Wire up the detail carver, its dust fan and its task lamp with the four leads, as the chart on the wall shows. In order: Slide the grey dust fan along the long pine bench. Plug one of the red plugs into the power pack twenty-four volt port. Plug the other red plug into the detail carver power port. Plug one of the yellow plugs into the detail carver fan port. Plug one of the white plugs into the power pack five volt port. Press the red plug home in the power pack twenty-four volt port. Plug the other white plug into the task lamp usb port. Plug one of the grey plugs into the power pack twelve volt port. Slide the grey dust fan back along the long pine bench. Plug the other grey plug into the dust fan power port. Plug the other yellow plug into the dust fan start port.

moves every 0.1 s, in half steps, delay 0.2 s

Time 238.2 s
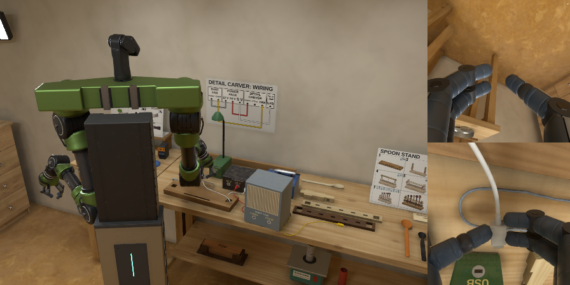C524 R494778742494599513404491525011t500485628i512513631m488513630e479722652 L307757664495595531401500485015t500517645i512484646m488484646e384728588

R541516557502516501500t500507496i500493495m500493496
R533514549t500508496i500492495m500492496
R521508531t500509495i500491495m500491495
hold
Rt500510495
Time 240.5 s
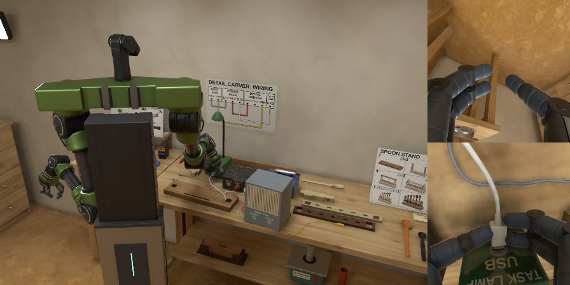C524 R504783757493598516409487539011t500486627i512513630m488513630e483711670 L307757664495595531401500485015t500517645i512484646m488484646e384728588

R507498509
R507498509
R507496509
hold
hold
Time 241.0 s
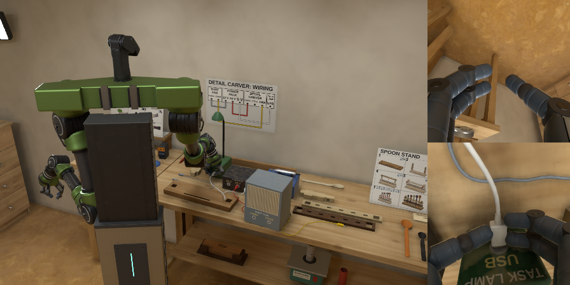C524 R505783758493598516409487539011t500486627i512513630m488513630e484709672 L306757663495595531401500485015t500517645i512484646m488484646e384728588

hold
R505498509
R507498509
R508498512
R509498515
R507498514
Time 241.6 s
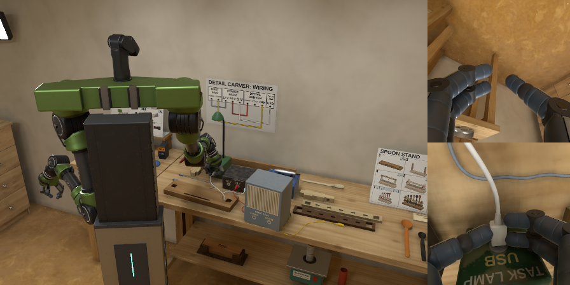C524 R505783759493598516409487539011t500486627i512513630m488513630e484709672 L306757664495595531401500485015t500517645i512484646m488484646e384728588

R507498514
hold
hold
Rt500511494i500490495m500490495
hold
